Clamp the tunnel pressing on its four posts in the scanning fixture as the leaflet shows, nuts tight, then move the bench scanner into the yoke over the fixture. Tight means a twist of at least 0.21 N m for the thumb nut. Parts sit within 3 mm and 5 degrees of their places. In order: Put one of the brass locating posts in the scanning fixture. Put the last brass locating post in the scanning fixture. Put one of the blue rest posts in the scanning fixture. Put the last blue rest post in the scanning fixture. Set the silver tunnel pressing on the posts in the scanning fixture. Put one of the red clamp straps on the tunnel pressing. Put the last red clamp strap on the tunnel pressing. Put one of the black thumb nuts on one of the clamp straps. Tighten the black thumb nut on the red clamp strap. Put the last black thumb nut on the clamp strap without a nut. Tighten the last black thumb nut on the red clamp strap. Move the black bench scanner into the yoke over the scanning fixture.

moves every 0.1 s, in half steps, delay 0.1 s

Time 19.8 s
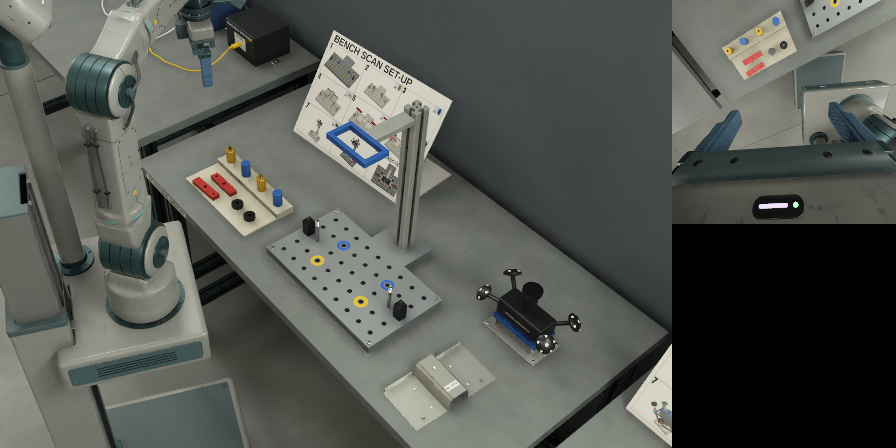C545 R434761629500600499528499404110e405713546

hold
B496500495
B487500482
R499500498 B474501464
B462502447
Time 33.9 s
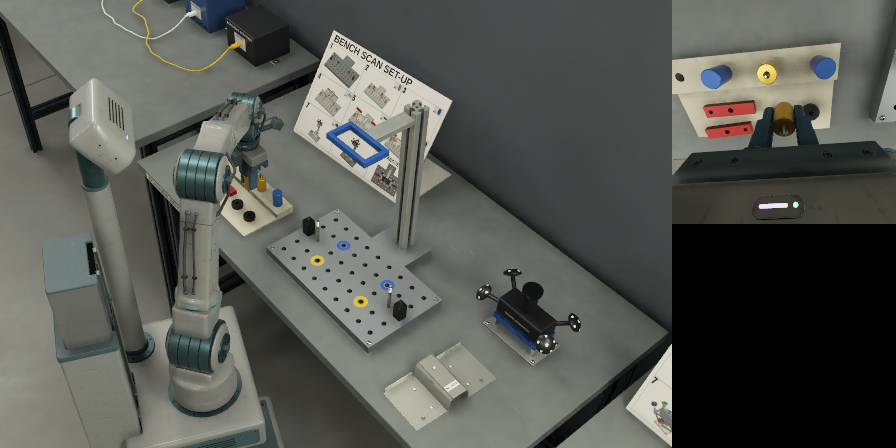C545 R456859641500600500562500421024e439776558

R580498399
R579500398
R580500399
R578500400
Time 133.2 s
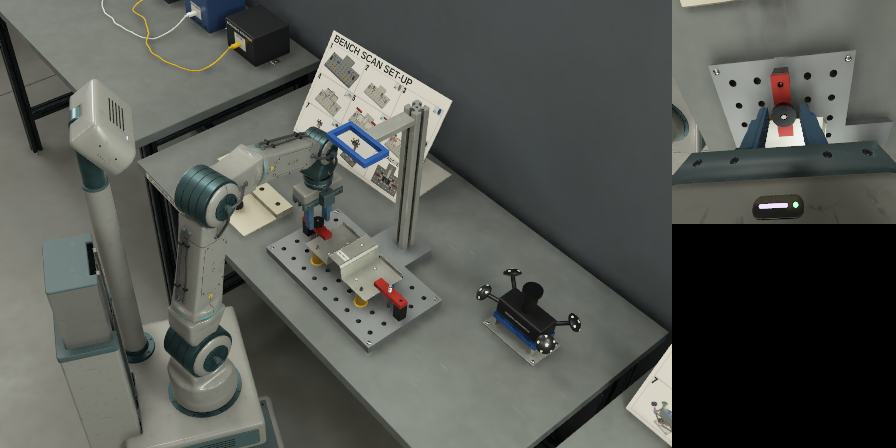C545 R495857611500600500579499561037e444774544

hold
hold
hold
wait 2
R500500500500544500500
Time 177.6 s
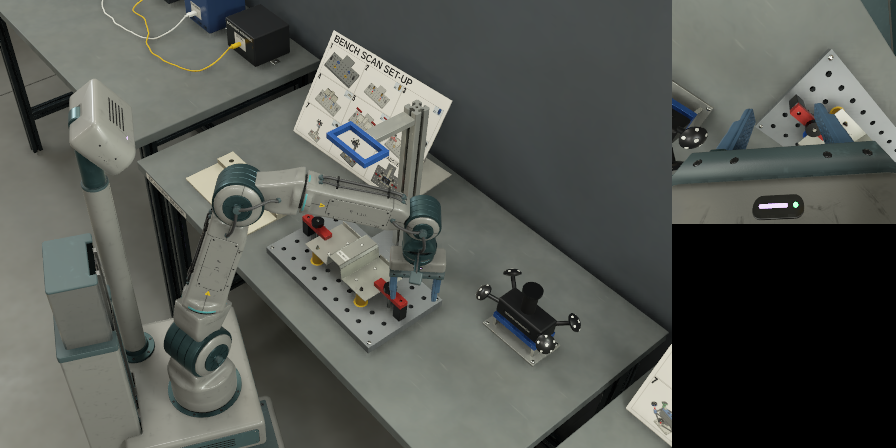C545 R548846543499600500401499488074e461778549

R548484473500404500500
R547484481500404500500
R550482494500404500500e548522501
R554480505500402500500e551526502
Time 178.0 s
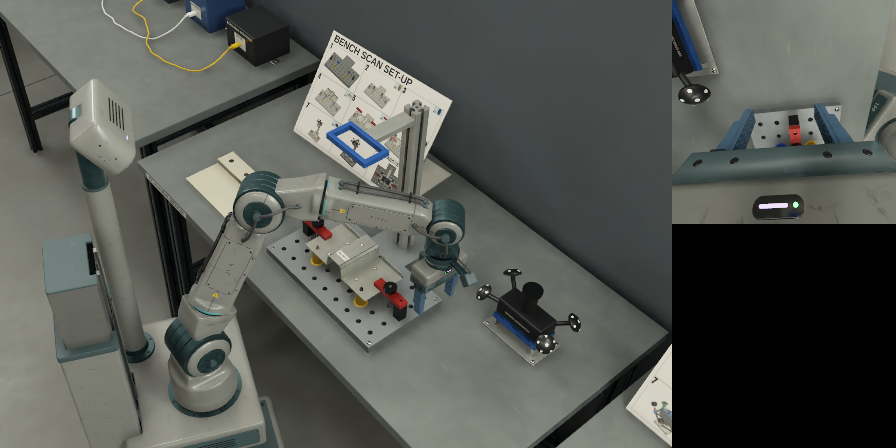C545 R558842539499600500432499427074e471782548

R555480516500402500500e551528499
R555480519502404499500e553530495
R555480525502404499500
R553482526500404500500
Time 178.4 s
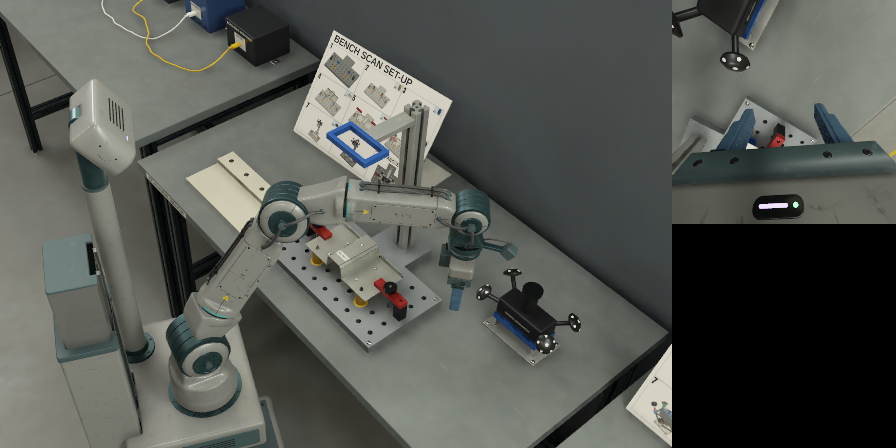C545 R570838543500600500497500400074e483789547

R552484527499410498500
R547486525499418498500
R537488519500436500500
R526494512500456500500
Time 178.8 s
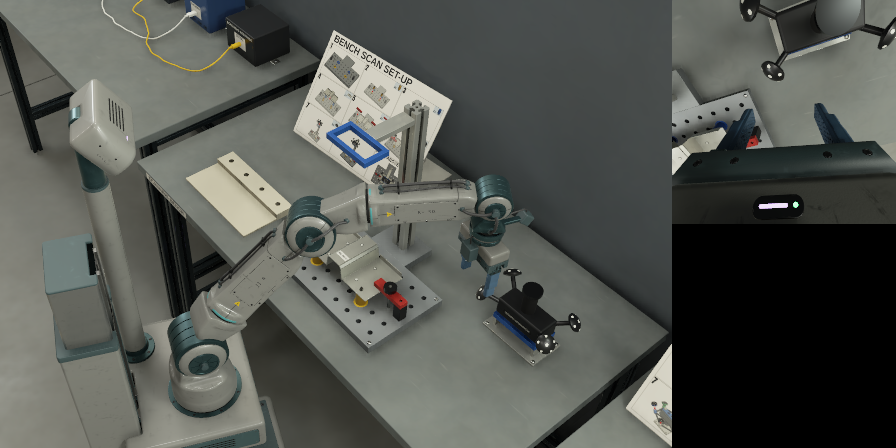C545 R580834548500600499553499416074e495797546

R514496507502476499500
hold
hold
hold
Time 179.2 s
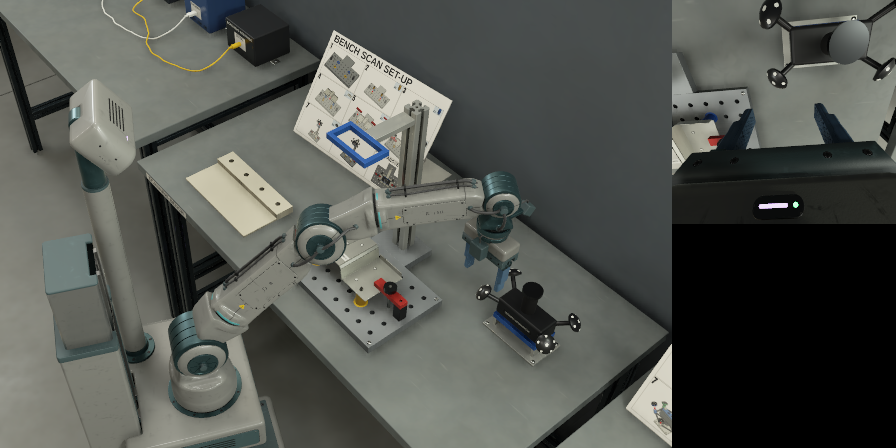C545 R582834549501600499562499422074e497799545

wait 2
Re498494504
R500502500
Re495482504
Re494476502
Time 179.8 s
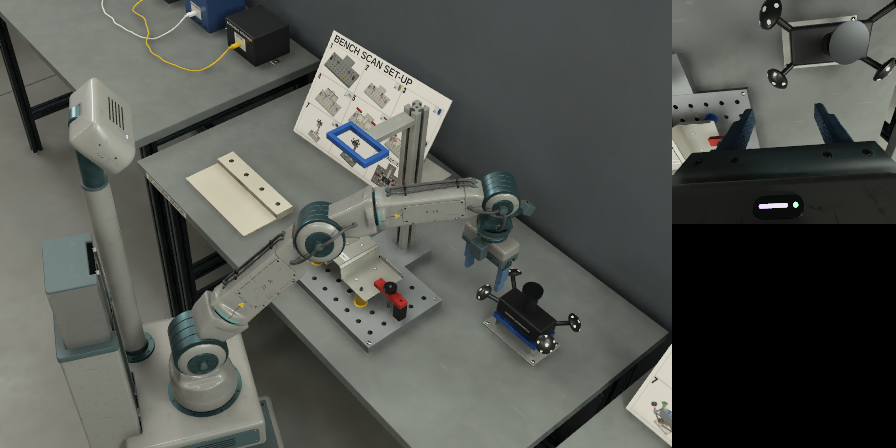C545 R582834549501600499562499422074e497798546

Re494472502
Re495472504
Re494468505
Re494466505
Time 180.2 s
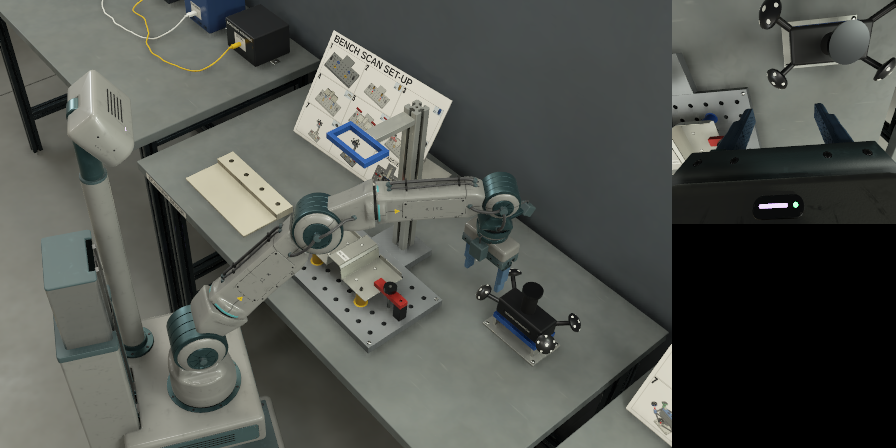C545 R582834549500600499562499422074e495791546

Re495464504
Re495460504
Re495458504
Re495458504
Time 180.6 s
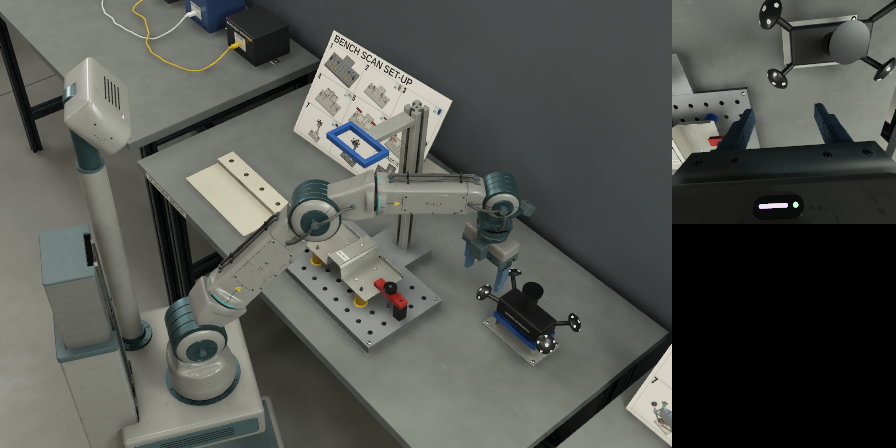C545 R582834549501600499562499422074e494783547

Re498458504
Re498458504
Re501460504
Re501462504
